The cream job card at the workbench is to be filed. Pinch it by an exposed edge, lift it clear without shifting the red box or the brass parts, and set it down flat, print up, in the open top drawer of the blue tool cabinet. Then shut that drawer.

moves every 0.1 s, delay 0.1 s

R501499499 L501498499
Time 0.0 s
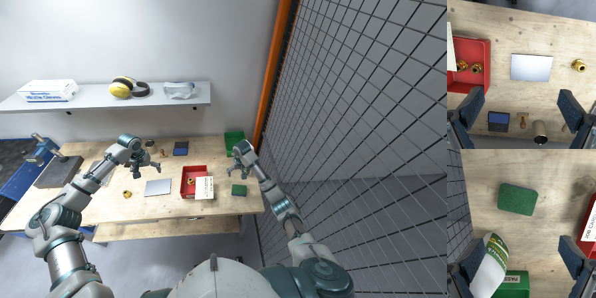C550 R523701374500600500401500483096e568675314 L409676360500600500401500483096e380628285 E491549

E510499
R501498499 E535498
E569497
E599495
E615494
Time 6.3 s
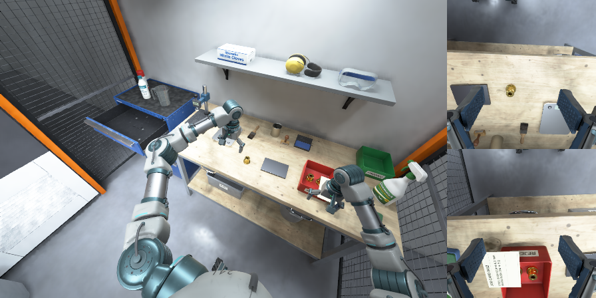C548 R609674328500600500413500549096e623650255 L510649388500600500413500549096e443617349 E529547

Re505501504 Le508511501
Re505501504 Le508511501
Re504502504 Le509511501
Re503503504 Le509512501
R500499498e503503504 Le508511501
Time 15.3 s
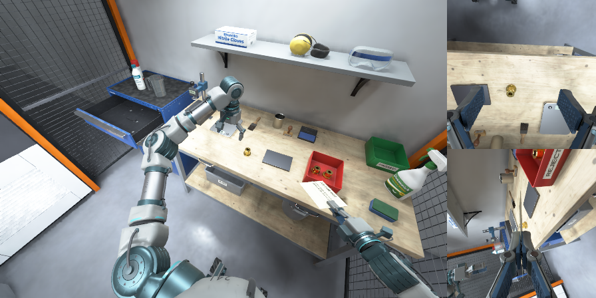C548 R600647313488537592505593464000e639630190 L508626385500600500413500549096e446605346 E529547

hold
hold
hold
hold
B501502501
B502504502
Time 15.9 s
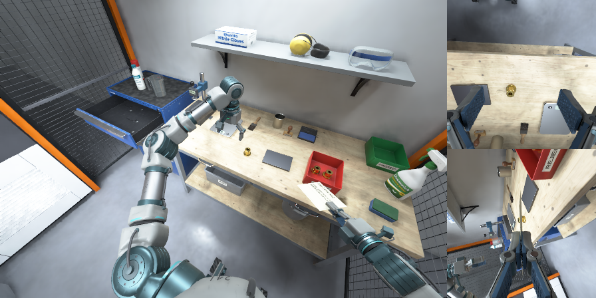C548 R598646312486538592505593463000e639629189 L508626385500600500413500549096e446605346 E529547

R498499500 B504508503
B506512505
B509516507
B511520509
B513524511
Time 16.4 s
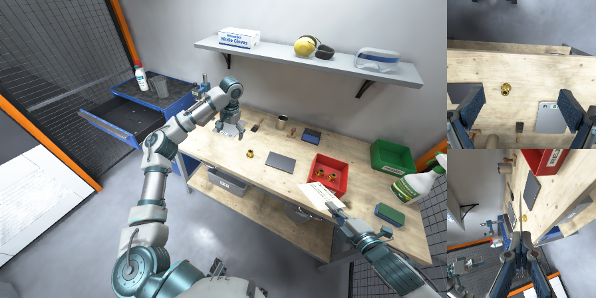C547 R598646312485537592505593463000e638629191 L507625385500600500413500549096e444605348 E529547

B514528512
R497498500 B516531514
B518535516
L498499500 B521538518
B522542519
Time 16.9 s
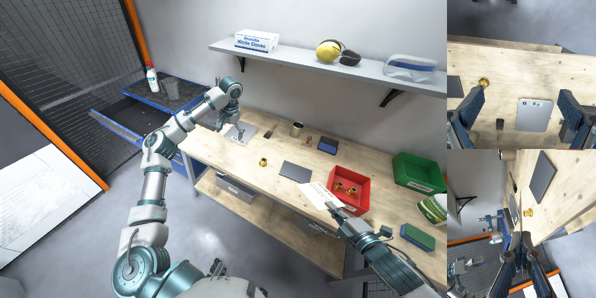C547 R597646312485537592505593463000e638629191 L507626385500600500413500549096e445605347 E529547

B523545520
B525548521
B527551523
B528554524
B529557525
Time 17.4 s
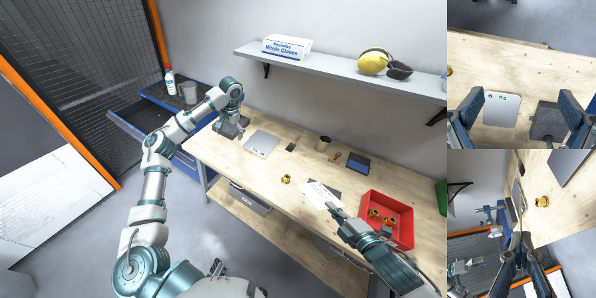C547 R597646312485537592505593463000e638629191 L507626385500600500413500549096e444605347 E529547

B530558526
B530560528
B531562528
B532563528
B533564529
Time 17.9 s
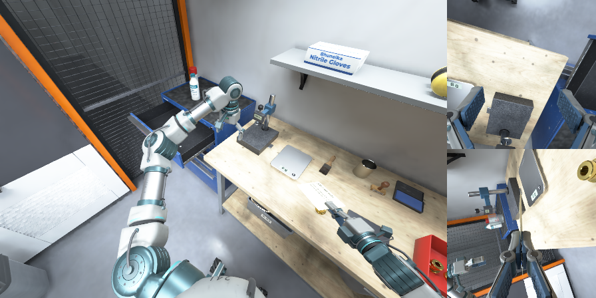C548 R597646312485537592505593463000e638629190 L507626385500600500413500549096e445605347 E529547

B534566530
B534567530
B534567530
B534568530
B534568530
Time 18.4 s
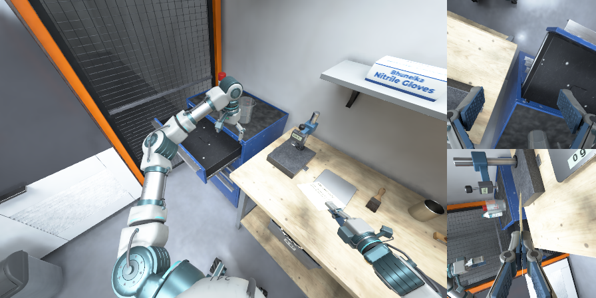C548 R598646312485538592505593463000e638629190 L507626385500600500413500549096e445605346 E529547

B534567530
B534566530
B534565530
B533564529
B532563528
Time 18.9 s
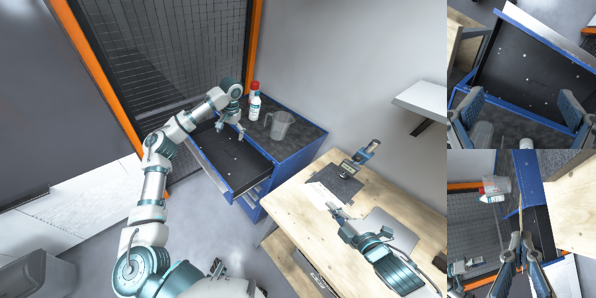C548 R598646312485538592505593463000e639629189 L508626385500600500413500549096e446605346 E529547

B531562528
B531560527
B530558526
B528556525
B527553524
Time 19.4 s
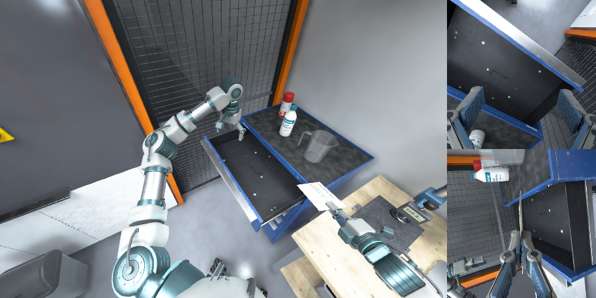C548 R598646311486538592505593463000e639629189 L508626385500600500413500549096e446605346 E529547

B526550523
B525547521
B523545520
B521541519
B520538517
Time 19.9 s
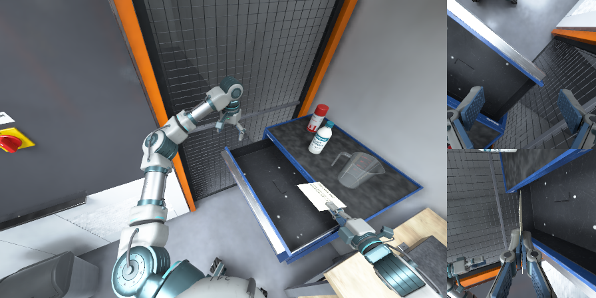C548 R598646311486538592505593463000e640629188 L508626384500600500413500549096e446605346 E529547

B518534516
B516531514
B514527512
B513523510
B510519509
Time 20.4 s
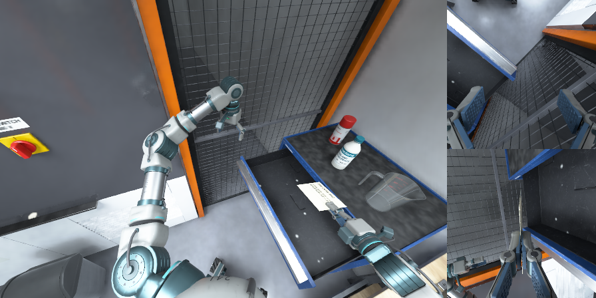C548 R599646311486538592506593463000e640629188 L509626384500600500413500549096e447605346 E529547

B508515507
B506511505
B504507503
hold
hold
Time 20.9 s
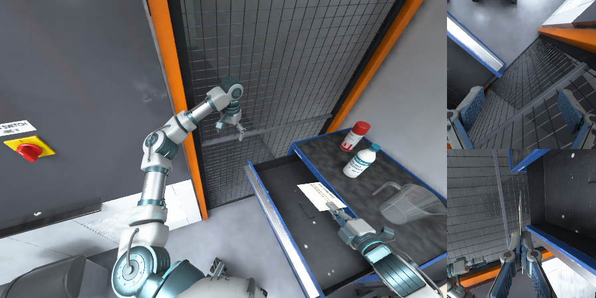C548 R599646311486538592506593463000e640629188 L509626384500600500413500549096e447605346 E529547

hold
R498505510499500500500
R495511523498499500500
R493517535497499499500
R491520541496499499500
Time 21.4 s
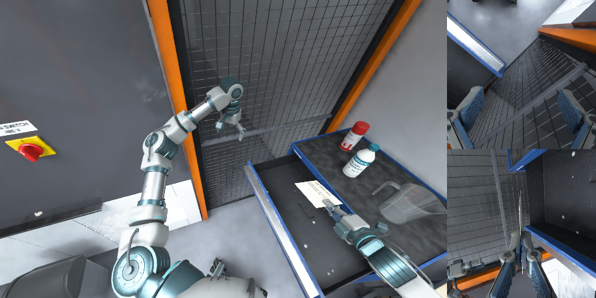C548 R597649317485539591506592462000e640631196 L508626385500600500413500549096e446605347 E529547

R489521543496499499500
R489521542496499499500
R490522542496499499500
R490524541496499499500
R491528538496499498500
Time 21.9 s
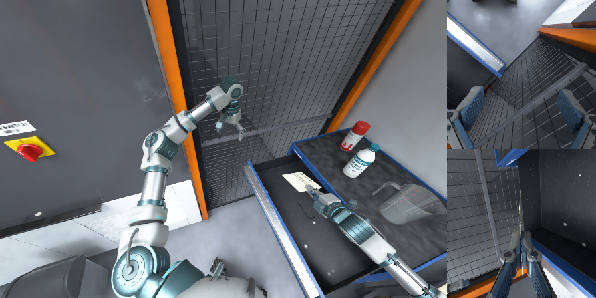C548 R593660337483545587508589455000e638639221 L508626385500600500413500549096e446605346 E529547

R493533534497499499500
R495537526498500499500
R497540516499500499500
R499542506
R500543500
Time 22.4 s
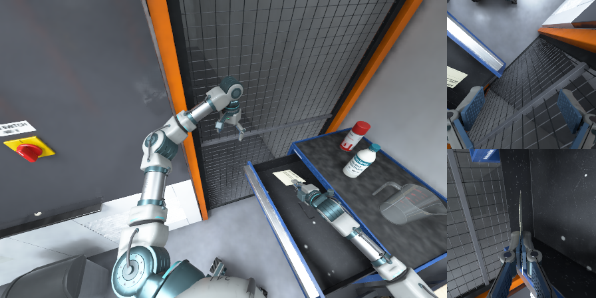C548 R589678355482551584511586450000e631647237 L508626384500600500413500549096e446605346 E529547

R501538498
R501530498
R501523498
R500517498
R499508498
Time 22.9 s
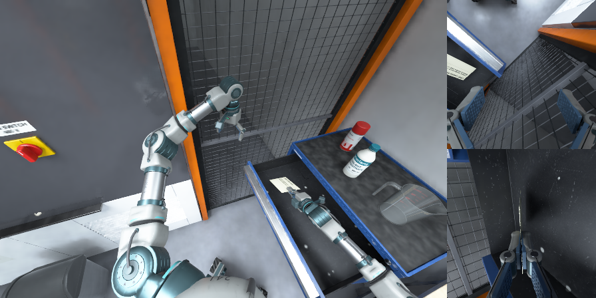C548 R589700357482551584511586450000e627657237 L508626384500600500413500549096e446605346 E529547

hold
R500499499
hold
R500499499500500500514
hold
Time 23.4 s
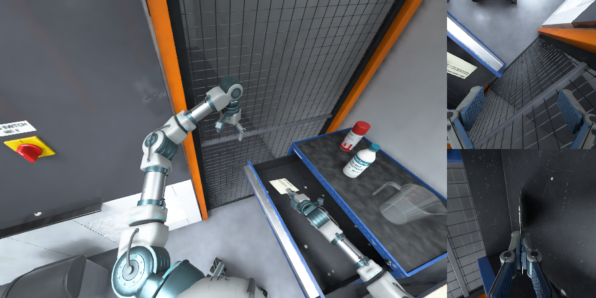C548 R589702357482551584511586450000e626659237 L508626384500600500413500549096e446605346 E529547

hold
hold
R500499498
R500506496
R501514494 L501500497
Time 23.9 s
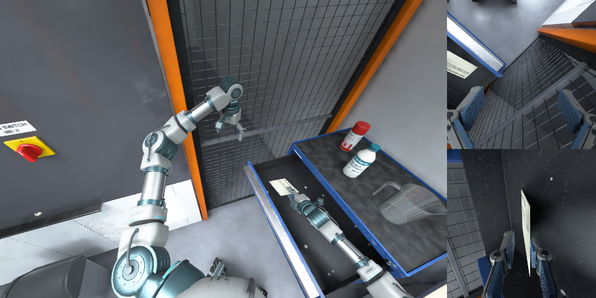C548 R589703356482551584511586450020e626659237 L508626384500600500413500549096e446605346 E529547

R501518493 L504509490502503497500e492502500
R501518492 L508520482504507495500e480502498
R501515488 L512529475506509493500e477506498
R502510485 L515534471507511491500
R503504482 L516536469507512491500
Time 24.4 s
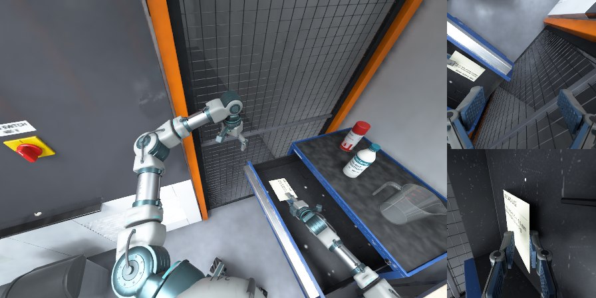C548 R590712352482551584511586450020e625664233 L513636377508599507418503558096e439606345 E529547

R504496480 L516536469506511491500
R504483482 L516536469506511490500
R503471485 L516535469507512490500
R502459486 L516535469507512491500
R503453484 L516536469507512491500
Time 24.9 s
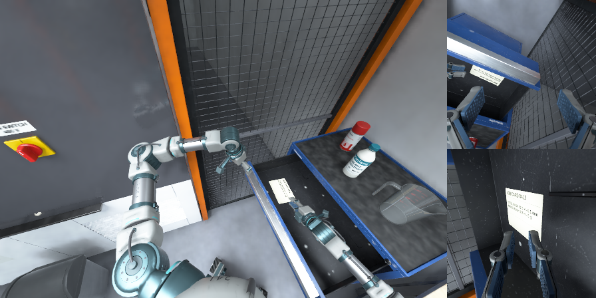C548 R592705343483551584511586450020e629661225 L522656361527595516433506574096e429618344 E529547

R506452480 L516536469507512490500
R508453476 L515536468507512490500
R510455472 L515536468507512491500
R512457468 L515536468507512491500
R513459467 L515536469507511490500
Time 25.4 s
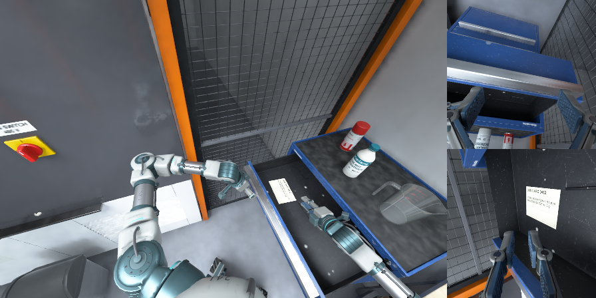C548 R596680331483551584511586450020e637647214 L530677345545587520452505588096e426630343 E529547

R513461468 L515535470507511491500
R511466473 L513531473506510492500
R508474480 L511525478505509493500
R504485489 L506514487
hold
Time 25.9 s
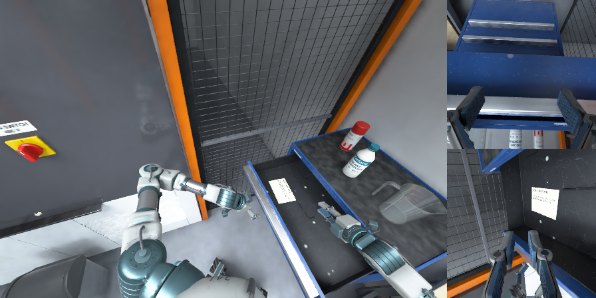C548 R602664317483551584511586450020e640633198 L537693332560577520469500595096e427645341 E529547

L499499500500500499500
hold
hold
R499498499 L499499499
L499499499
L504499501
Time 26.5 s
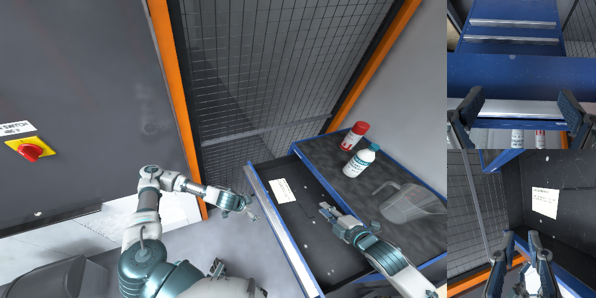C548 R603663317482551584511586450020e640632197 L537694331561577520469500595096e427646340 E529547

L512498504e515498505
L519498506
L521498507
L523498507
L526497508
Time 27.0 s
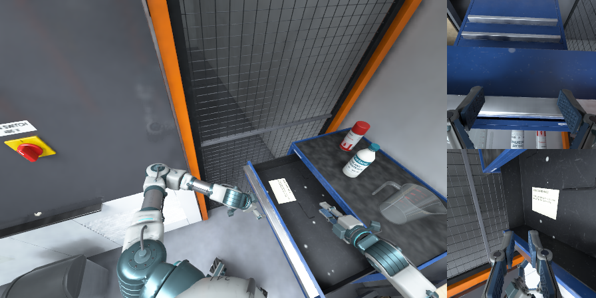C548 R603663317482551584511586450020e640632196 L544694333561577519469500595096e434646342 E529547

L534497511
L540497513
L544498514
L545498514e542497501
L544498513
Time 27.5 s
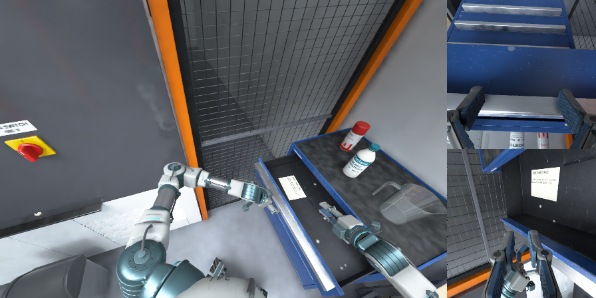C548 R603663317482551584511586450020e640632196 L564694340561577519469501595096e452647344 E529547

L544498513
L544498513
L544498513
L543497513
L542498512
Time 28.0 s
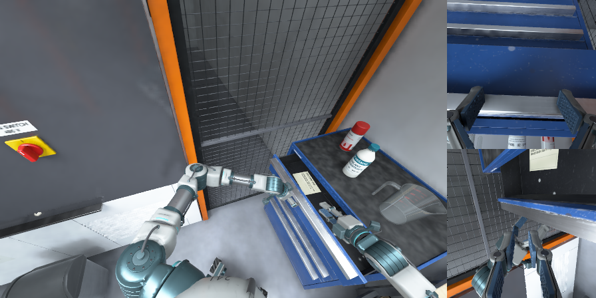C548 R603663317482551584511586450020e640632196 L585694347561577519469501595096e475646342 E529547

L539498511
L532498509
L524498508
L518498506
R498498500 L515498505
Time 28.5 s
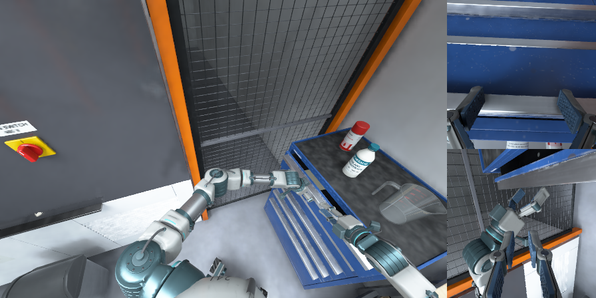C548 R602663317482551584511586450020e639632196 L607694354561577519469501595096e494644335 E529547

L515498505
L514498505
L513498504
L509498503
L503498501
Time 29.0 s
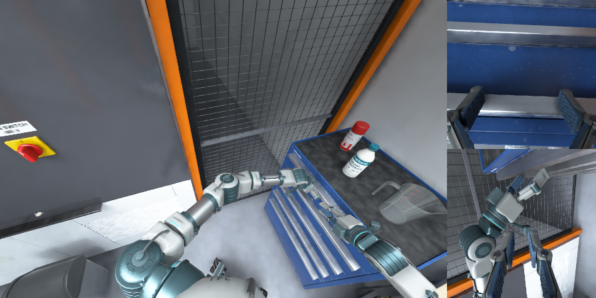C548 R602663317482551584511586450020e639632197 L615694357561577519469501595096e504643328 E529547

hold
hold
hold
R500499499500500500540 L490497497e489498509
R500499500500500500540 L477495492
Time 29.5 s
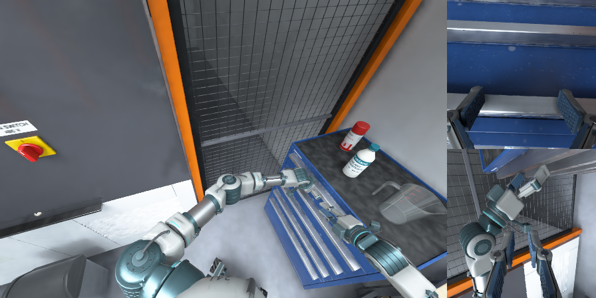C548 R603663317482551584511586450020e640632197 L616694357561577519469501595096e506643327 E529547

R498499500500500500540 L464492489
R497498500500500500540 L458485487
R496497499500500500539 L456479487
L459476487
L465478489
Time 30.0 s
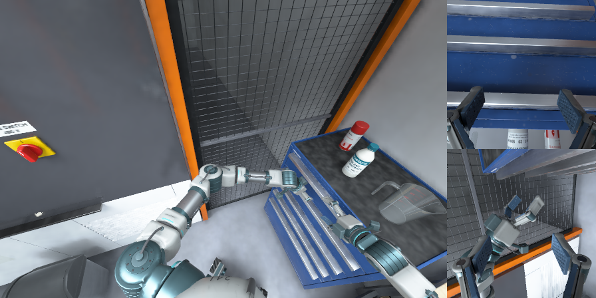C548 R602663317482551584510586450088e639632197 L599688352562576520469500595096e485642340 E529547

L473483491
R500499500 L484490495e489493505
hold
hold
L498499499
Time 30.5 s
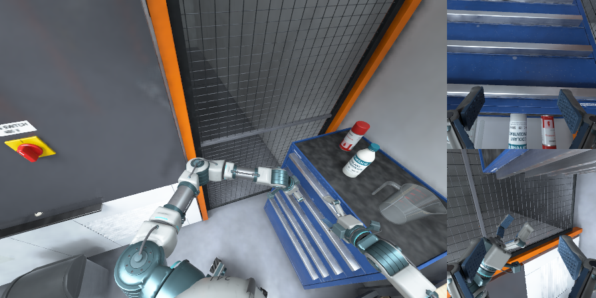C548 R602663317482551584510586450095e640632197 L588681348562576520469500595096e475638344 E529547

hold
hold
hold
hold
hold
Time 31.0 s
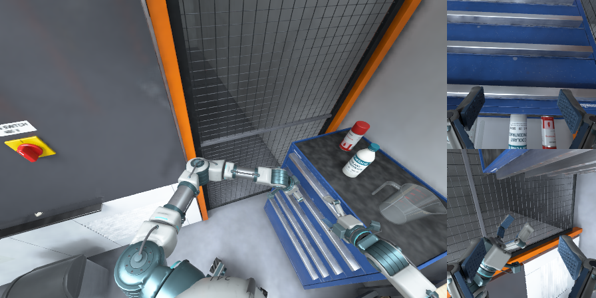C548 R602663317482551584510586450095e640632196 L588681348561577520469500595096e475638344 E529547

hold
hold
hold
hold
hold
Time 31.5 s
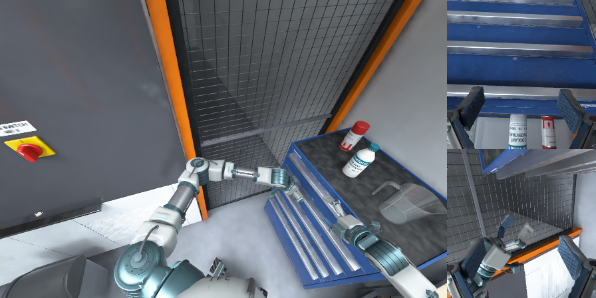C548 R602663317482551584510586450095e639632197 L588681348561577520469500595096e474638344 E529547

done
